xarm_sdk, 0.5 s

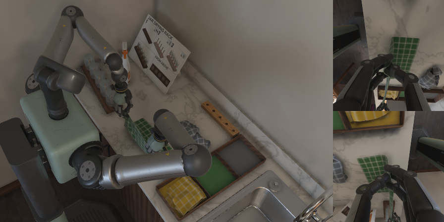R 391 -141 1064, 0 17 -99, -100 0 0, 0, tips 0 -7 145, 23 -1 145, 0 11 150, -23 -2 145. L 392 127 1062, -1 -17 -99, 100 0 -1, 0, tips 0 2 145, 23 2 145, 0 -14 150, -23 -1 146. Base. Camera -118 -777 2320, 42 49 -76, 81 -58 8
right.set_servo_cartesian([391.4, -140.6, 1064.5, 179.7, 9.5, -90.0])
right.set_gripper_position(0)
right.move_thumb(0.0, -6.7, 144.9)
right.move_index(23.0, -1.2, 145.2)
right.move_middle(0.0, 10.7, 149.5)
right.move_ring(-23.0, -1.6, 144.6)
left.set_servo_cartesian([392.0, 127.4, 1062.1, -179.6, 9.8, 90.3])
left.set_gripper_position(0)
left.move_thumb(0.0, 2.4, 144.8)
left.move_index(23.0, 2.5, 144.6)
left.move_middle(0.0, -13.7, 149.6)
left.move_ring(-23.0, -1.0, 145.6)
base.move(0.0, 0.0, 0.0)

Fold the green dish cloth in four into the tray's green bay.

right.set_servo_cartesian([372.7, -141.4, 1038.1, 179.7, 9.5, -90.0])
right.move_thumb(0.0, 1.3, 141.4)
right.move_index(23.0, -1.2, 145.3)
right.move_middle(0.0, -1.2, 144.8)
right.move_ring(-23.0, -1.0, 145.1)
left.set_servo_cartesian([373.3, 128.3, 1036.1, -179.5, 9.7, 90.4])
left.move_thumb(0.0, -5.9, 140.8)
left.move_index(23.0, 2.7, 144.4)
left.move_middle(0.0, -0.9, 144.6)
left.move_ring(-23.0, 0.6, 144.9)
base.move(0.0, 0.1, 0.0)
